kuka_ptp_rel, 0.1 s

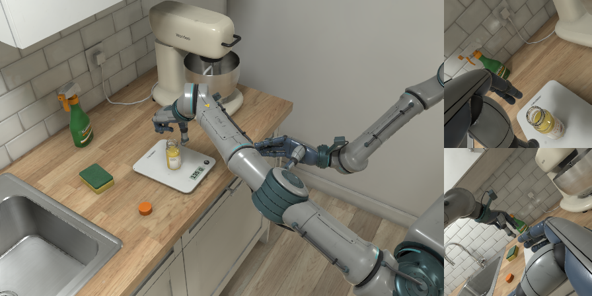R joints 126 33 48 126 -34 54 25, 521 94 177, 22 97 -9, 97 -21 8, 87, tips 15 -4 122, 21 99 121, 4 99 123, -12 99 119, -28 97 101. L joints 113 17 56 36 -55 -65 44, 788 213 159, 7 1 -100, -99 -14 -7, 65, tips 15 -7 122, 24 -87 123, 7 -87 123, -8 -29 70, -17 -31 61. Torso joints 768. Camera -21 738 945, 56 -50 -66, -66 -75 0

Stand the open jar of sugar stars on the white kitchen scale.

R: PTP_REL {A1 0.04, A2 0.02, A3 0.00, A4 0.06, A5 0.01, A6 0.03, A7 -0.03}
R: GRIP(87.3)
L: PTP_REL {A1 3.88, A2 3.39, A3 -1.39, A4 6.75, A5 -0.72, A6 -0.09, A7 2.45}
L: GRIP(68.8)
L: SET_ring({ring_x -0.9, ring_y -0.3, ring_z 1.3})
L: SET_little({little_x 0.2, little_y -0.9, little_z 5.5})
